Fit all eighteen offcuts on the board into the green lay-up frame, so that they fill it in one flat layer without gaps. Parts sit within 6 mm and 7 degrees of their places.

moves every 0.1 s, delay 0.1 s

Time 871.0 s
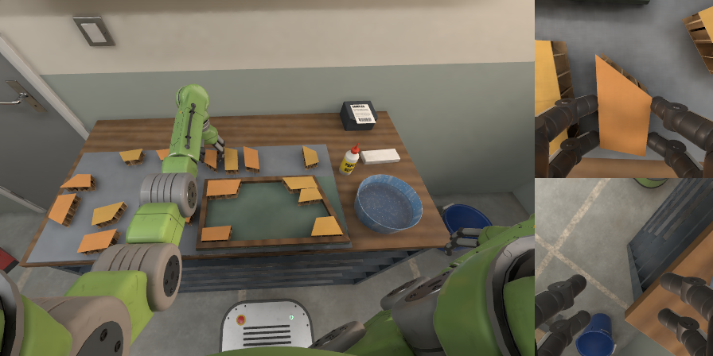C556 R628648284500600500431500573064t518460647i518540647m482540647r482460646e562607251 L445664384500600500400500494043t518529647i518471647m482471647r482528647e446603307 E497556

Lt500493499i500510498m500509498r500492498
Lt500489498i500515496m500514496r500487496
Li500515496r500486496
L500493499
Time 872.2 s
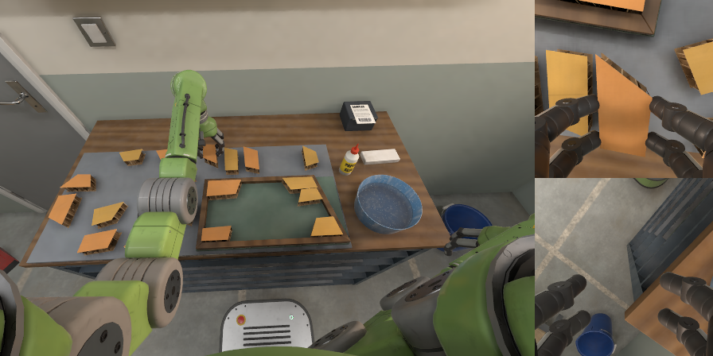C556 R628648284500600500431500573064t518460647i518540647m482540647r482460646e562608251 L450650374500600501403500474041t518528647i518472647m482473646r482527646e449605295 E497556

L527500439499464500500
L528500437499463499500
L528501437498462499500e505504447
L527501437498462499500e503506449
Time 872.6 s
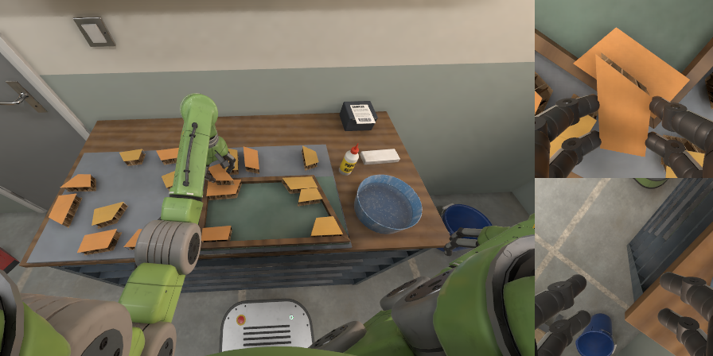C556 R627648284500600500431500573064t518460647i518540647m482540647r482460646e562608252 L461650350500600502429501430041t518528647i518472647m482473646r482527646e452608272 E497556

L527501438498463499500e501508450
L527501439498463499500e498507452
L526501441498464499500e495506456
L522501449498469499500e494503464
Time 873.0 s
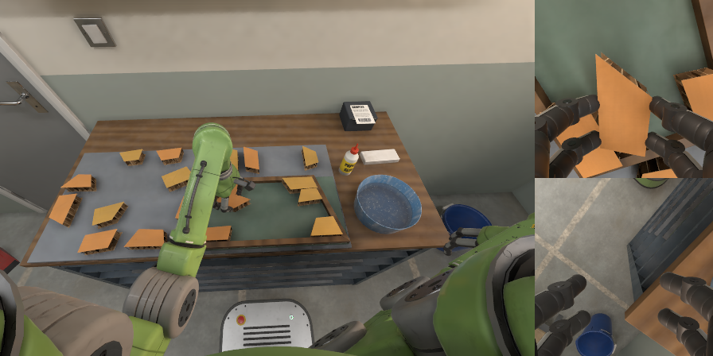C556 R628648284500600500431500573064t518460647i518540647m482540647r482460646e562608252 L472650325500600502475502403041t518528647i518472647m482473646r482527646e451612251 E497556

L517501459498476499500e493501474
L510500474498485499500e495500485
L505500487498492500500e498500494
L502501495
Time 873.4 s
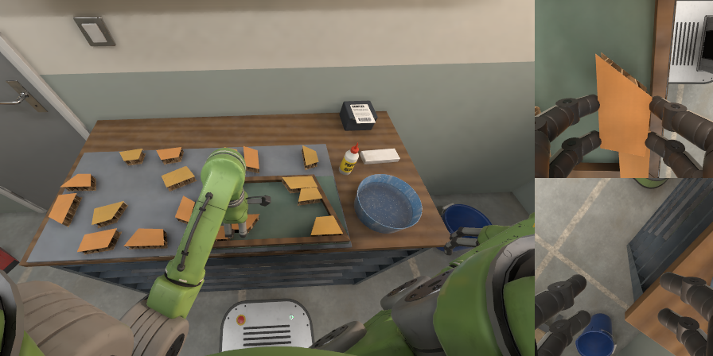C556 R627647285500600500431500573064t518460647i518540647m482540647r482460646e562607252 L478650311500600501504501400041t518528647i518472647m482473646r482527646e449612244 E497556

L500501498499499500500
hold
hold
hold
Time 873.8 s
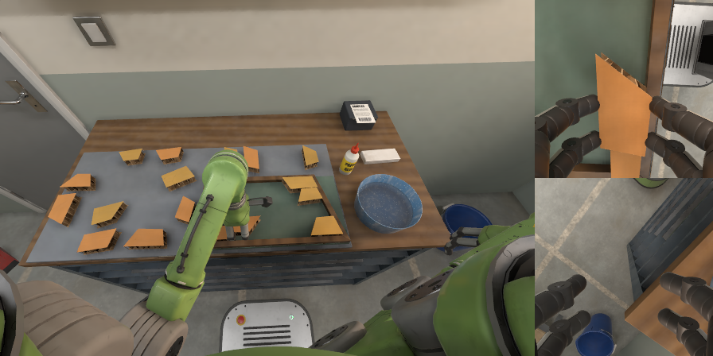C556 R627647284500600500431500573064t518460647i518540647m482540647r482460646e562607252 L479650310500600500506500400041t518528647i518472647m482473646r482527646e449612243 E497556

hold
L499503499500499500500
L500507500
L500513500
L499519500
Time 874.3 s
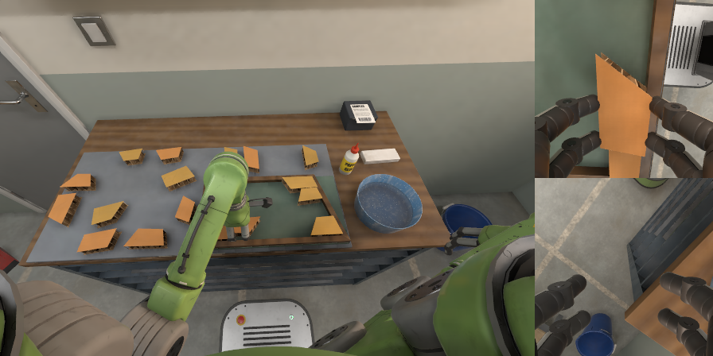C556 R628647284500600500431500573064t518460647i518540647m482540647r482460646e562607252 L479653310500600500507500400041t518528647i518472647m482473646r482527646e449614243 E497556

L498520498
L498517497
L497510496
L495504495t500492498i500511497m500510498r500490498
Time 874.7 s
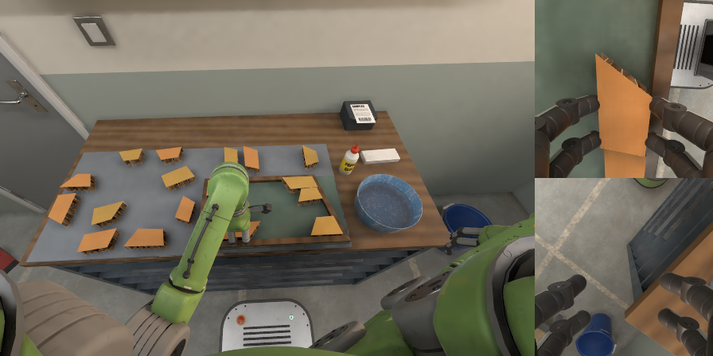C556 R628647284500600500431500573064t518460647i518540647m482540647r482460646e562607252 L478660309500600500507500400041t518528647i518472647m482473646r482527646e448618242 E497556

L496501496t500497499i500504499m500503499r500497499
L498501498t500501500i500499500m500499500r500501500
Lt500502500i500499500m500499500r500502500
Lt500503500i500499500m500499500r500502500
Lt500503500i500498500m500498500r500503500
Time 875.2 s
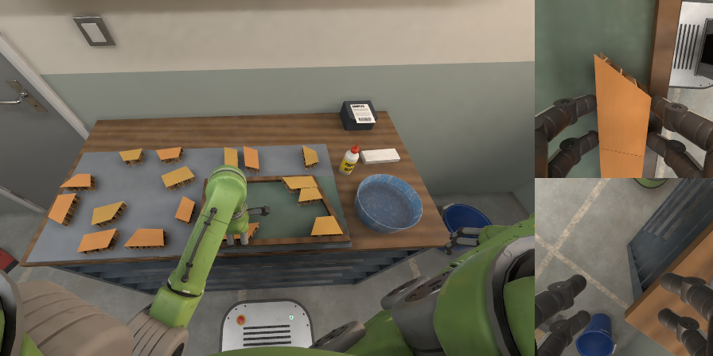C556 R627647284500600500431500573064t518460647i518540647m482540647r482460646e562607252 L477660309500600500507500400044t518530647i518470647m482470647r482528646e448619241 E497556

Lt500504500i500496500m500496500r500505500
L499499499i500496500m500496500
hold
Li500499500
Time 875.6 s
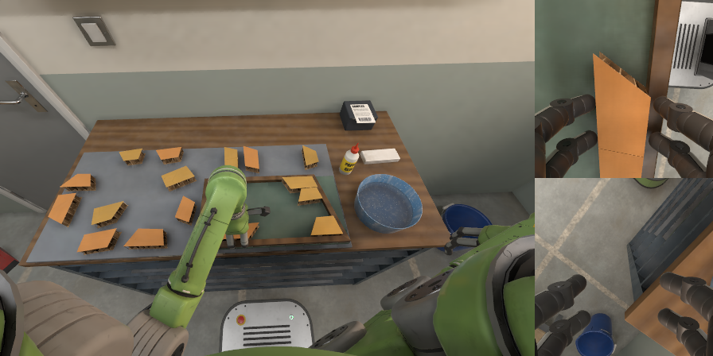C556 R628647284500600500431500573064t518460647i518540647m482540647r482460646e562607252 L477660308500600500507500400052t518534647i518466647m482467647r482533646e448619241 E497556

hold
hold
L499494499
L499487499
L499484499
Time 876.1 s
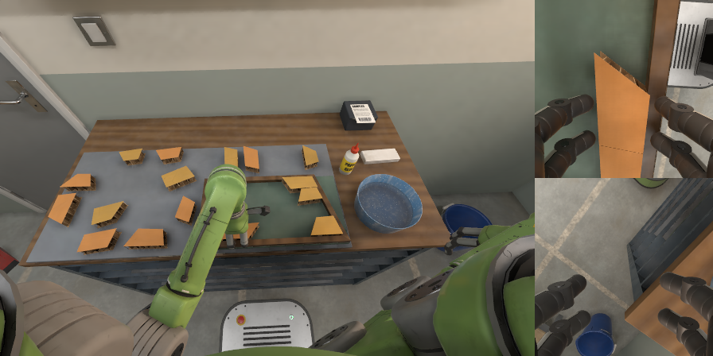C556 R628647284500600500431500573064t518460647i518540647m482540647r482460646e562607252 L477658308500600500507500400053t518534647i518465647m482466647r482534646e448617241 E497556

L500486499
L500491500
hold
hold
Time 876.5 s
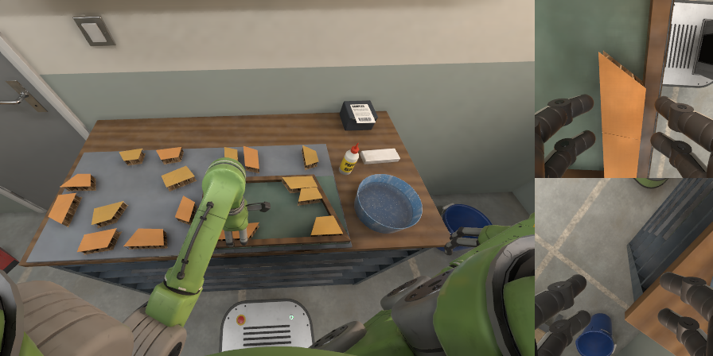C556 R628647284500600500431500573064t518460647i518540647m482540647r482460646e562607252 L477654309500600500507500400053t518534647i518465647m482466647r482534646e448615241 E497556

L499500499
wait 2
B500504500
B500514500
B500529500
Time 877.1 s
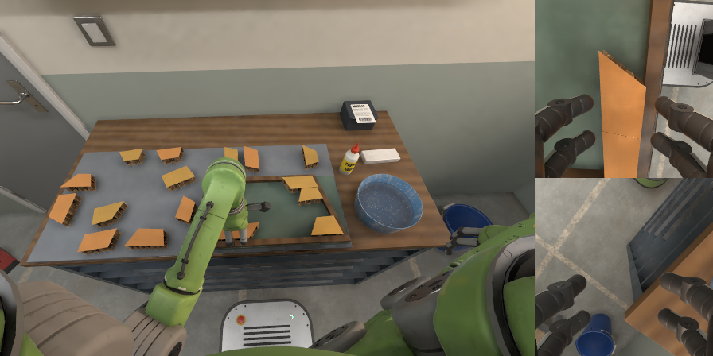C556 R627648284499600500431500573064t518460647i518540647m482540647r482460646e561607252 L477654308499600500507500400053t518534647i518465647m482466647r482534646e447614241 E497556

B501543500
B501553500
B501556500
B500554500
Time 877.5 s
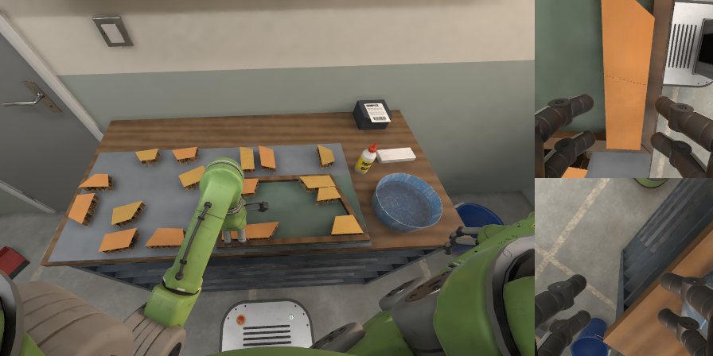C556 R627647284500600500431500573064t518460647i518540647m482540647r482460646e561607252 L477654308500600500507500400053t518534647i518465647m482466647r482534646e448615241 E497556

B500546500
B500533500
B500517500
hold
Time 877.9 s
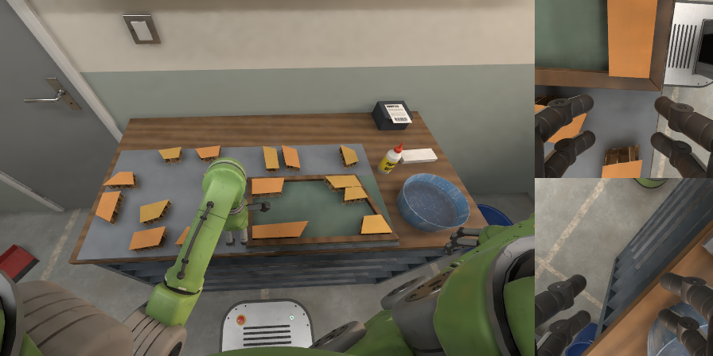C556 R629647284500600500431500573064t518460647i518540647m482540647r482460646e565608252 L479654309500600500507500400053t518534647i518465647m482466647r482534646e451614242 E497556

hold
hold
L498500499
hold
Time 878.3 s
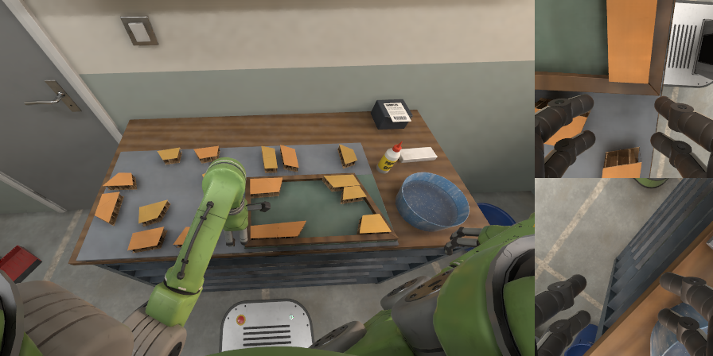C556 R627648284499600500431500573064t518460647i518540647m482540647r482460646e560607252 L477654308499600500507500400053t518534647i518465647m482466647r482534646e446614241 E497556

hold
hold
hold
hold
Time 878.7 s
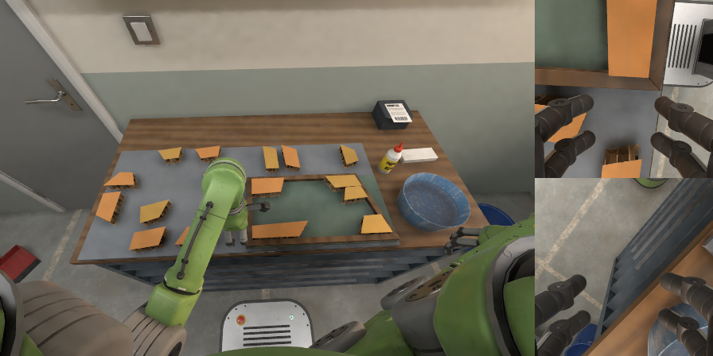C556 R628647284500600500431500573064t518460647i518540647m482540647r482460646e562607252 L478654308500600500507500400053t518534647i518465647m482466647r482534646e448615241 E497556

L498500501t500503500i500497500m500497500r500504500
L492500503500499500500t500508500i500492500m500492500r500509500
L482500509500498500500t500508500m500492500
L471499517500497500500
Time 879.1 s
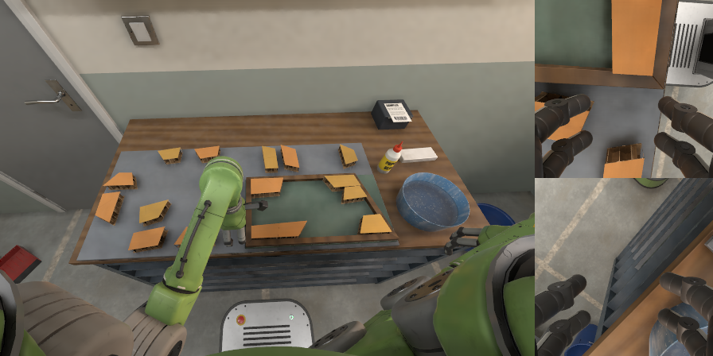C556 R627647284500600500431500573064t518460647i518540647m482540647r482460646e562607252 L474654311500600500508500400065t518541647i518460647m482460647r482540646e448615242 E497556

L458500525500496500500
L450499530501495500500
L445499533501494500500
L442499532500494501500
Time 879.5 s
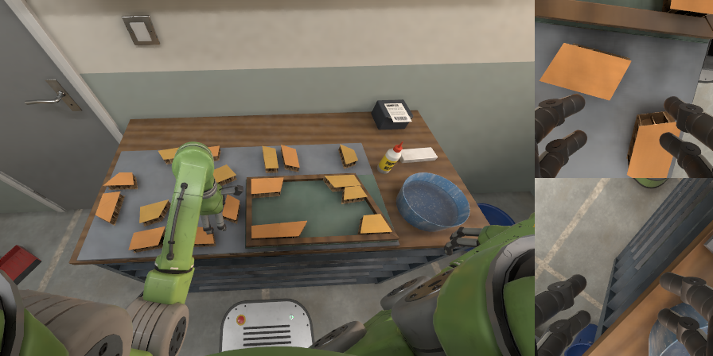C556 R627647284500600500431500573064t518460647i518540647m482540647r482460646e562607252 L455654323501600499515499401069t518543647i518458647m482458647r482542646e448615250 E497556

L438500522500494501500
L434499511501494501500
L433499500501493501500
L434498494501493501500
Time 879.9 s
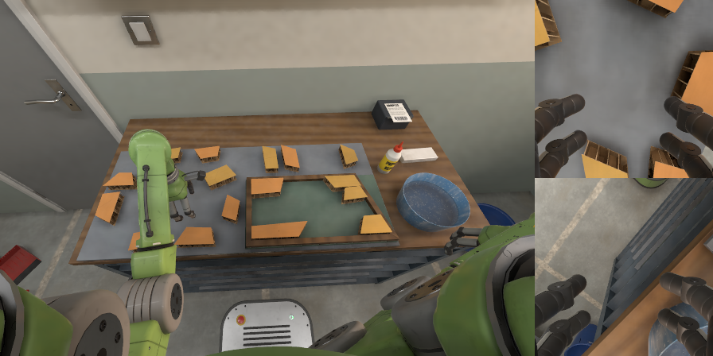C556 R628647284500600500431500573064t518460647i518540647m482540647r482460646e562607251 L429654329501600499524499403069t518543647i518458647m482458647r482542646e444614257 E497556

L440499492501494501500
L448500494501496501500
L463502496500497501500e490498505
L477504497500498501500e494499502
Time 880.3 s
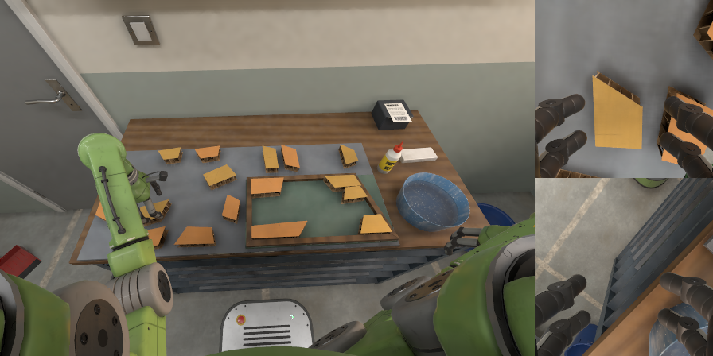C556 R628648284500600500431500573064t518460647i518540647m482540647r482460646e562608252 L407655327501600500531499405069t518543647i518458647m482458647r482542646e438614261 E497556

L489505498e498502500
L497505498e500505499
L500503499e501503498
hold
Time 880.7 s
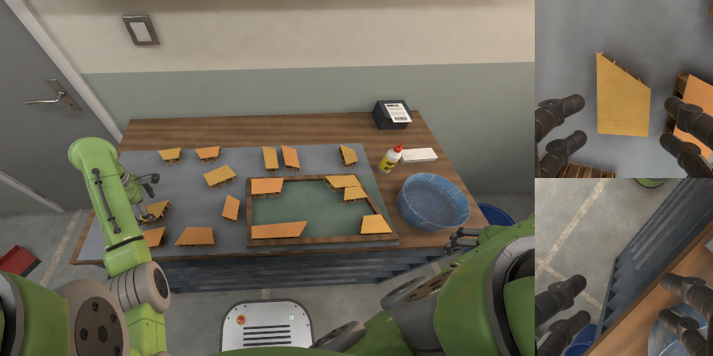C556 R628647284500600500431500573064t518460647i518540647m482540647r482460646e562607252 L404656327500600500531500405069t518543647i518458647m482458647r482542646e438615261 E497556

hold
hold
L499503499
L499508499
L499512499
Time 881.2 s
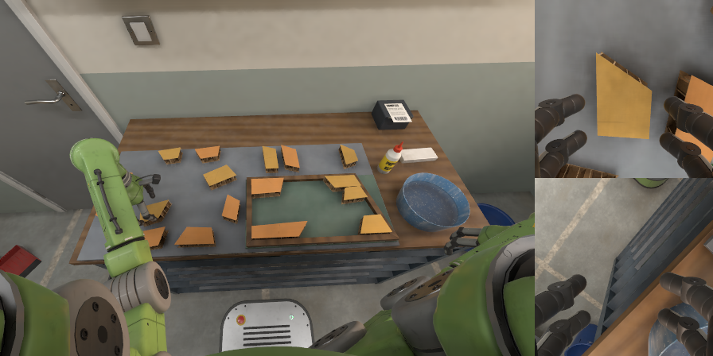C556 R628647284500600500431500573064t518460647i518540647m482540647r482460646e562608252 L404658327500600500531500405069t518543647i518458647m482458647r482542646e438616261 E497556

L499513498t500497500i500503500m500503500r500497500
L499511498i500504500m500504500r500496500
L500508499t500493499i500509499m500510499r500490499
Lt500499500i500501500m500501500r500499500
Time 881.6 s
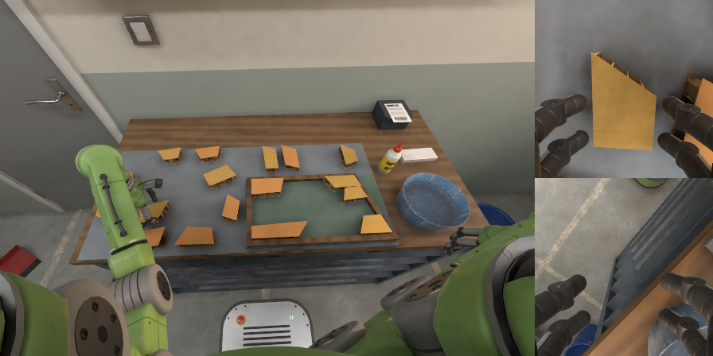C556 R628647284500600500431500573064t518460647i518540647m482540647r482460646e562607252 L404663327500600500531499405061t518539646i518462647m482462646r482538646e438618260 E497556

Lt500500501i500499500m500499500r500501500
Lt500501501r500503501
Lt500495500i500505500m500505500r500495500
Li500505500m500505500r500495500
Lt500495500i500505500m500505500r500495500
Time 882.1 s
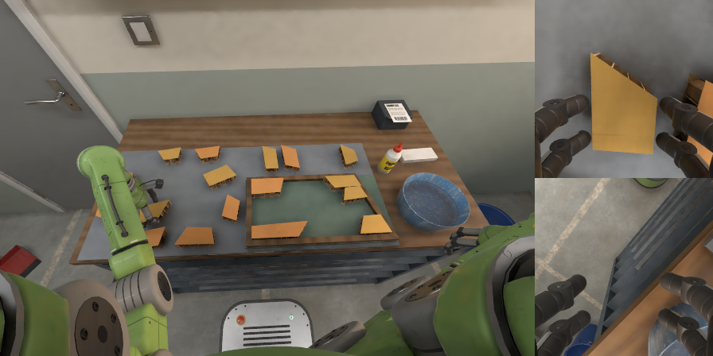C556 R628647284500600500431500573064t518460647i518540647m482540647r482460646e562607252 L404663327500600500531500405056t518536647i518464647m482464646r482536646e438618260 E497556

Lt500499500i500501500m500501500r500499500
Lt500496499i500506499m500507499r500493499
Lt500492498i500512498m500512498r500488498
Lt500490498i500515497m500515497r500485497
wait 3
L500494499
L500486499
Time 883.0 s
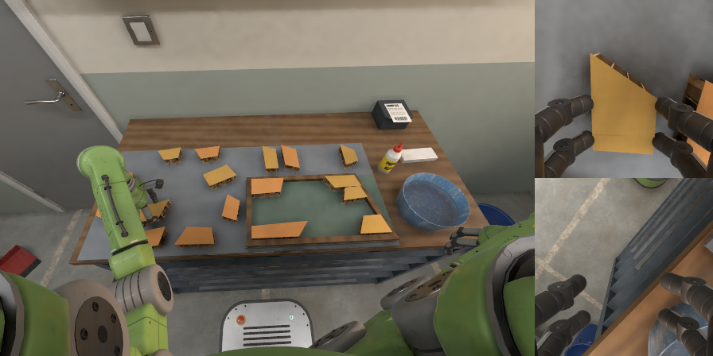C556 R628647284500600500431500573064t518460647i518540647m482540647r482460646e562608252 L404663327500600500531500405052t518534646i518466646m482465646r482535646e438618260 E497556

L500474499
L501466499
L507472499
L516484500500501500500
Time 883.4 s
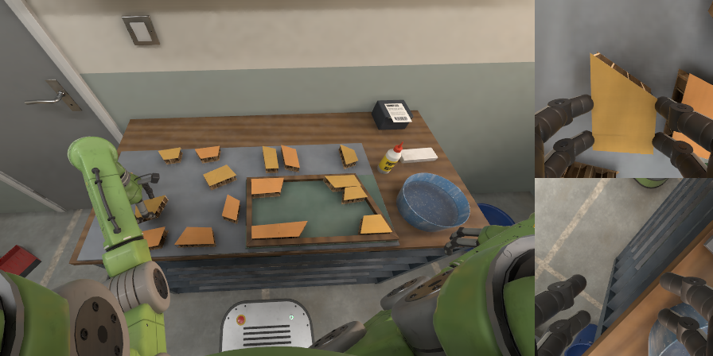C556 R628647284500600500431500573064t518460647i518540647m482540647r482460646e562607252 L405652327500600500531500405052t518534646i518466646m482465646r482535646e438611261 E497556

L530494501500502500500
L544498503500503500500e513502493
L555500503500504500500e514504492
L561500504500504499500e514504494
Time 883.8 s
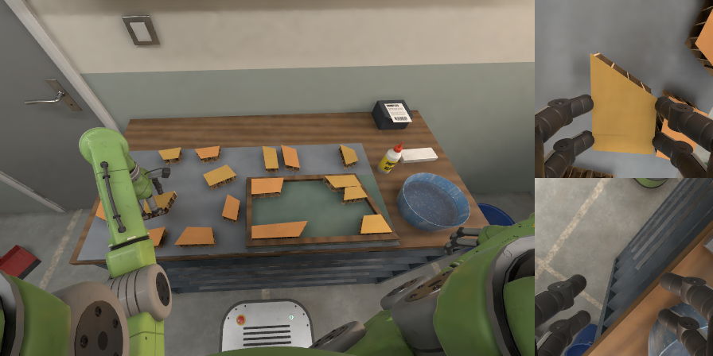C556 R628647284500600500431500573064t518460647i518540647m482540647r482460646e562607252 L419649328499600500528500404052t518534646i518466646m482465646r482535646e443611258 E497556

L564500504500504499500e513502497
L565500504500505499500e512500499
L565500504500505499500e512497502
L565500505500505499500e512497506
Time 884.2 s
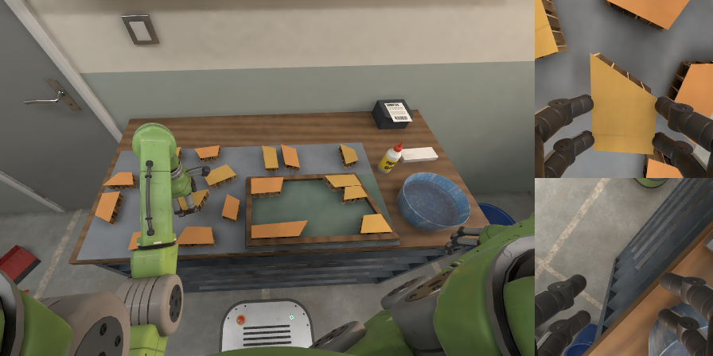C556 R628647284500600500431500573064t518460647i518540647m482540647r482460646e562607252 L446649330499600500522500402052t518534646i518466646m482465646r482535646e448611257 E497556

L565500505500505499500e513497510
L564499504500504499500e515497514
L563499504500504498500
L561500504500504498500
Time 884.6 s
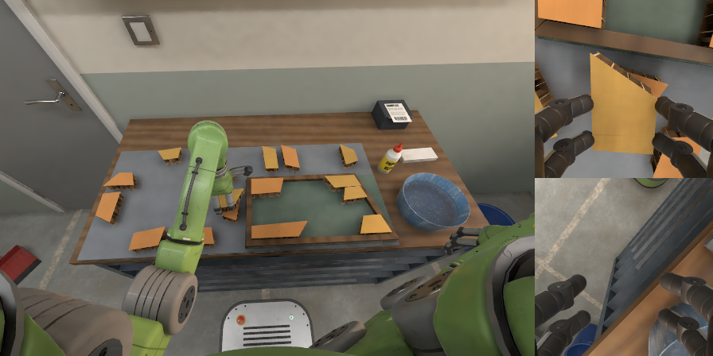C556 R628647284500600500431500573064t518460647i518540647m482540647r482460646e562608252 L469650331498600500516500401052t518534646i518466646m482465646r482535646e453610260 E497556

L551500503500504499500
L539499502501503499500
L524499501
L512499500
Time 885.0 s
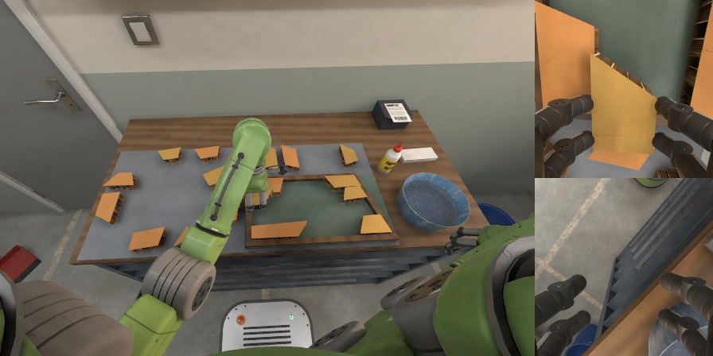C556 R627648284500600500431500573064t518460647i518540647m482540647r482460646e561608252 L492650333499600500511500401052t518534646i518466646m482465646r482535646e460608266 E497556

L504499499500501499500
hold
L499500500500500499500
L499500500
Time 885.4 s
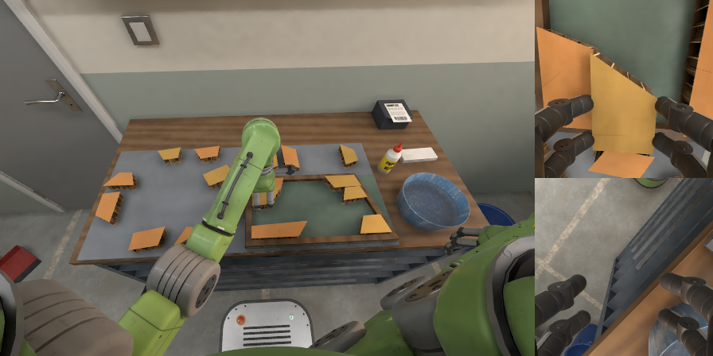C556 R627647284500600500431500573064t518460647i518540647m482540647r482460646e562608252 L495650333499600500510500400052t518534646i518466646m482465646r482535646e461608267 E497556

hold
L499502499
L499506499
L499511499
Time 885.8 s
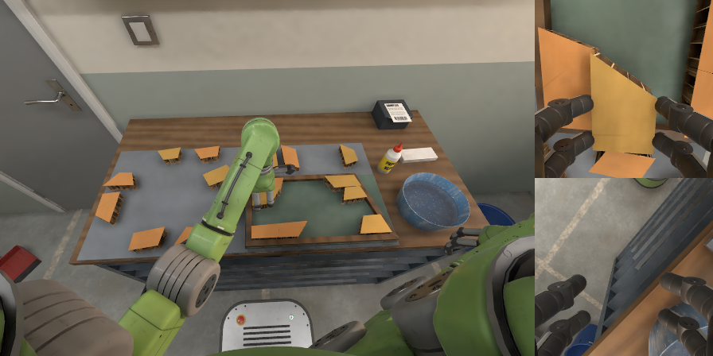C556 R627647284500600500431500573064t518460647i518540647m482540647r482460646e562608252 L494651333500600500510500401052t518534646i518466646m482465646r482535646e461609267 E497556

L498515500
L497514501
L496509502
L496504502
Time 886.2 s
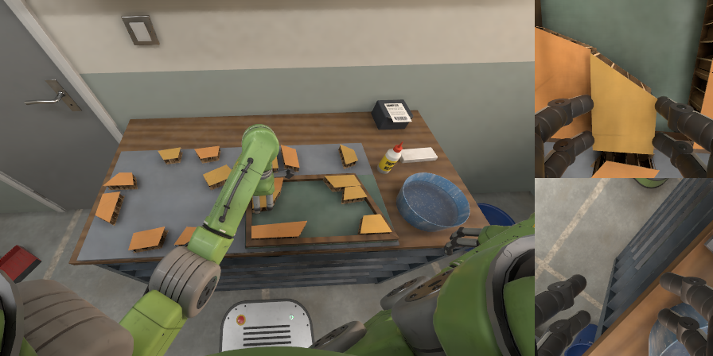C556 R627647284500600500431500573064t518460647i518540647m482540647r482460646e562608252 L494656334500600500510500401052t518534646i518466646m482465646r482535646e460611267 E497556

L497502501t500493499i500510499m500510499r500490499
L498501500t500498500i500503500m500504500r500496500
Lt500501500i500499500m500499500r500501500
Lt500501500i500498500m500498500
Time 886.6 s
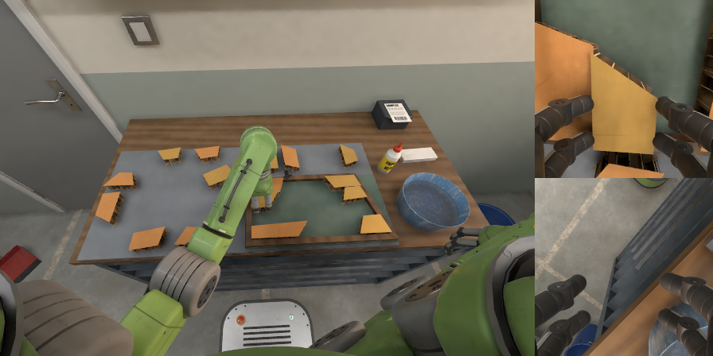C556 R627647284500600500431500573064t518460647i518540647m482540647r482460646e562608252 L493657334500600500510500401053t518535647i518466646m482465646r482535647e460612267 E497556

Lt500501500i500498500m500498500r500501500
Lt500502500i500497500m500497500r500502500
Lt500504500i500494500m500494500r500504500
Lt500504500i500493500m500493500r500504500
Li500493500m500493500r500502500
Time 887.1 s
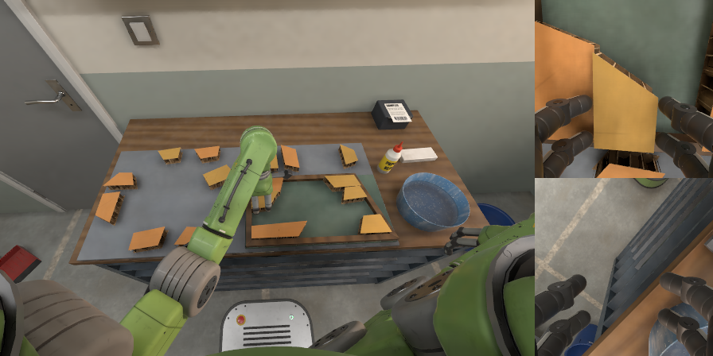C556 R627647284500600500431500573064t518460647i518540647m482540647r482460646e562608252 L493657334500600500510500401060t518539647i518463646m482462646r482539647e460612267 E497556

Lt500501500
Li500496501
Lm500498501
hold
Lm500502501
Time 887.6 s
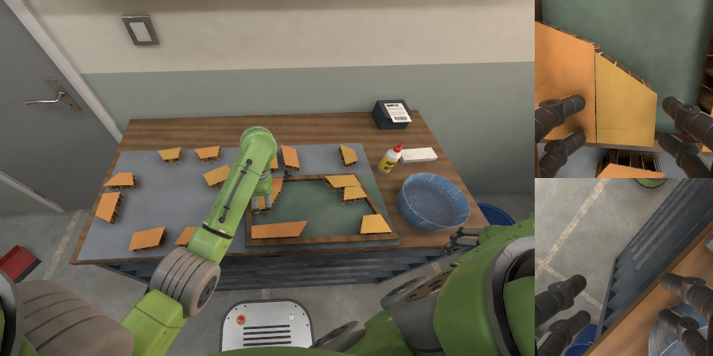C556 R627647284500600500431500573064t518460647i518540647m482540647r482460646e562608252 L493657334500600500510500401067t518541647i518458647m482456647r482541647e460612267 E497556

Lm500503500
L499500499i500499500m500504500
L499497499
L499493499t500499500i500502500r500498500
L497491500t500497500i500504500m500503500r500496500
L493493502t500493499i500510499m500508499r500490499
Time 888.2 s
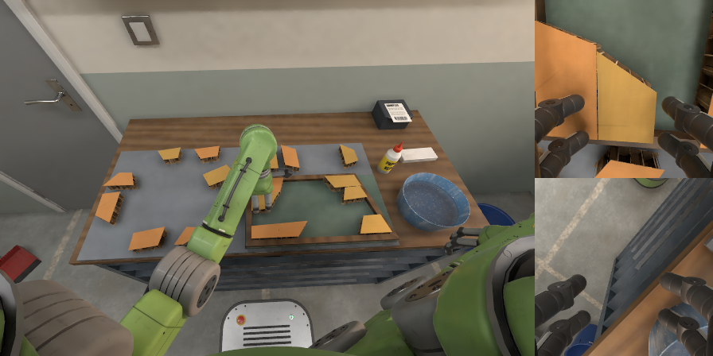C556 R627647284500600500431500573064t518460647i518540647m482540647r482460646e562608252 L493655334500600500510500401066t518540647i518458647m482460647r482540647e460611267 E497556

L484496508t500499500i500501500m500501500r500499500e497501506
L474498515t500502500i500499500r500503500e495502509
L461499522500499500500e492501513
Re500499500 L452499528i500499500m500498500e489501518
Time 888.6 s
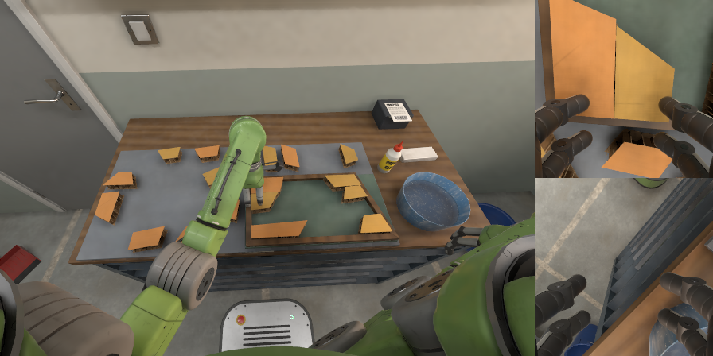C556 R627647284500600500431500573064t518460647i518540647m482540647r482460646e562607252 L485653339500600500510500401061t518538647i518461647m482462647r482538646e459610269 E497556

L446499531500498500500r500501500e487500521
L444499532e485499524
Re500501500 L444500532501498501500e484499526
Re500499500 L444499533e482498528
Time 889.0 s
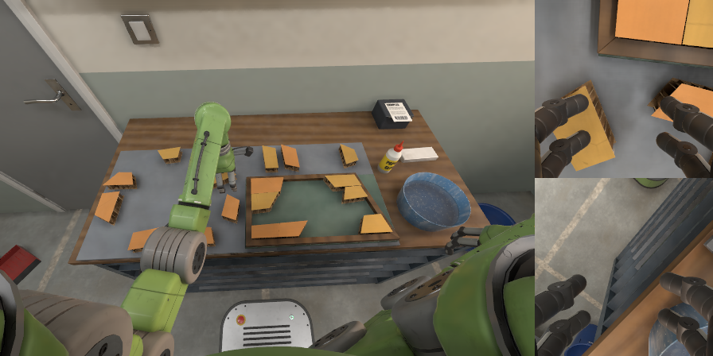C556 R628647284500600500431500573064t518460647i518540647m482540647r482460646e562607252 L461653355500600499513499401062t518539647i518461647m482461647r482539646e452609281 E497556

L444499533501498501500e481495530
Re500500500 L443499533e478494531
L443499533501498500500
L444499533
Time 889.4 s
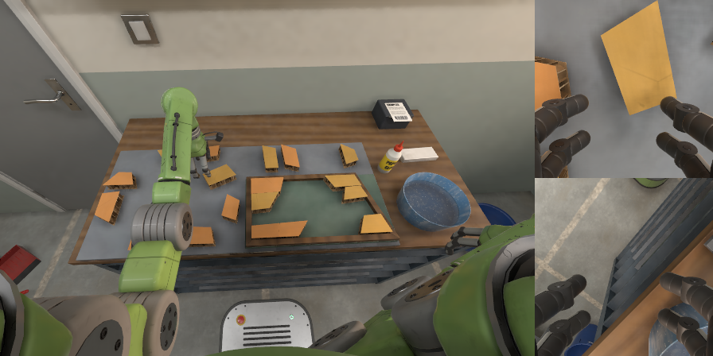C556 R628647284500600500431500573064t518460647i518540647m482540647r482460646e562607251 L437654369501600498516498401062t518539647i518461647m482461647r482539646e443606294 E497556

L444499532502499501500
L446499531502499501500
L451498528502498501500
L459499524
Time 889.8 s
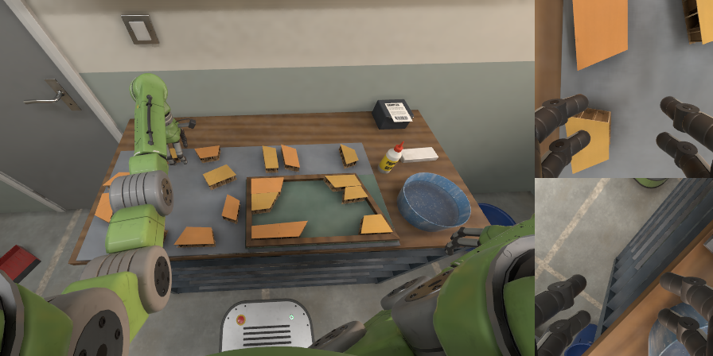C556 R628647284500600500431500573064t518460647i518540647m482540647r482460646e562607251 L416654382501600498518498402062t518539647i518461647m482461647r482539646e432597308 E497556

L471501517
L483503510
L493504504
L498505501
